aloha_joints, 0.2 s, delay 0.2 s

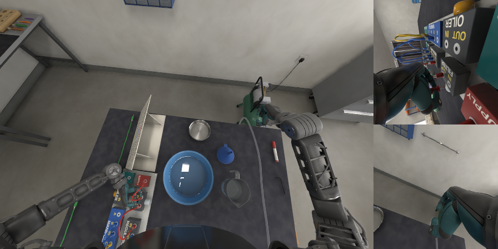R joints -7 45 6 127 34 -78 39, 469 -347 290, 4 16 -99, 97 -24 0, 12, tips 17 28 107, 17 66 107, 7 44 74, -10 41 66. L joints -16 65 -41 108 -79 84 -19, 84 242 84, -20 -82 -53, 97 -24 0, 2, tips 18 -34 106, 18 -58 108, 7 -45 63, -10 -42 56. Torso joints 467. Base. Head 0 69. Camera 216 0 856, 36 0 -93, 0 -100 0
[-0.277, 1.141, -0.714, 1.884, -1.382, 1.460, -0.326, 0.03, 0.018, -0.034, 0.106, 0.018, -0.058, 0.108, 0.007, -0.045, 0.063, -0.010, -0.042, 0.056, -0.119, 0.780, 0.102, 2.224, 0.599, -1.364, 0.687, 0.13, 0.017, 0.028, 0.107, 0.017, 0.066, 0.107, 0.007, 0.044, 0.074, -0.010, 0.041, 0.066, 0.467, 0.000, 0.000, 0.000, 0.000, 1.200]

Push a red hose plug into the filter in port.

[-0.270, 1.127, -0.719, 1.840, -1.389, 1.469, -0.358, 0.00, 0.020, -0.051, 0.096, 0.022, -0.041, 0.097, 0.007, -0.045, 0.063, -0.010, -0.043, 0.056, -0.120, 0.780, 0.102, 2.224, 0.599, -1.363, 0.687, 0.12, 0.017, 0.028, 0.107, 0.017, 0.066, 0.107, 0.007, 0.044, 0.074, -0.010, 0.041, 0.065, 0.467, 0.000, 0.000, 0.000, 0.000, 1.200]
